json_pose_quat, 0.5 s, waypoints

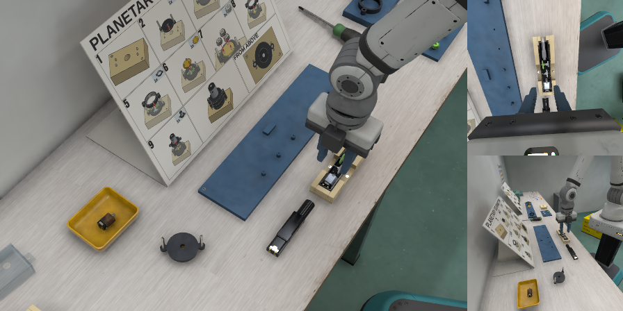R 428 -117 71, 0 0 -100, -90 43 0, 34. Base. Camera 529 542 955, 6 -58 -81, -99 -15 3
{"arm": {"position": [0.428, -0.117, 0.071], "rotation": [0.002, 0.532, -0.847, 0.000], "gripper": 0.034}, "base": [0.000, 0.000, 0.000]}

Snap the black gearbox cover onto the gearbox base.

{"arm": {"position": [0.480, -0.021, 0.049], "rotation": [0.000, 0.524, -0.851, -0.002]}}
